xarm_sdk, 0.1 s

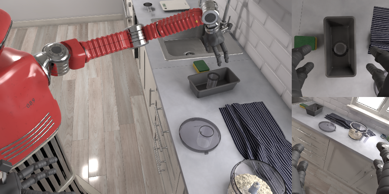R 419 -81 326, 41 83 -39, 91 -31 29, 126, tips 18 -74 147, 18 74 147, -18 74 147, -18 -74 147. L 462 799 227, 21 27 -94, 79 -61 0, 105, tips 18 60 147, 18 -60 147, -18 -60 146, -18 60 147. Camera 762 -193 922, -41 57 -71, 81 58 0
right.set_servo_cartesian([418.8, -81.4, 325.7, 143.3, -61.3, 104.0])
right.set_gripper_position(850)
right.move_thumb(18.4, -73.8, 146.7)
right.move_index(18.4, 73.6, 146.7)
right.move_middle(-18.4, 73.6, 146.7)
right.move_ring(-18.4, -73.6, 146.7)
left.set_servo_cartesian([462.5, 798.8, 226.5, -179.8, -20.1, 52.2])
left.set_gripper_position(706)
left.move_thumb(18.4, 60.5, 146.6)
left.move_index(18.4, -60.3, 146.9)
left.move_middle(-18.4, -60.2, 146.5)
left.move_ring(-18.4, 60.3, 146.8)

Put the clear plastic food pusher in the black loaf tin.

right.set_servo_cartesian([419.1, -81.4, 325.6, 143.3, -61.3, 104.1])
left.set_servo_cartesian([462.2, 796.8, 232.1, -179.8, -19.9, 52.2])
left.set_gripper_position(708)
left.move_thumb(18.4, 59.8, 146.4)
left.move_index(18.4, -60.7, 146.8)
left.move_middle(-18.4, -60.6, 146.4)
left.move_ring(-18.4, 60.7, 146.7)
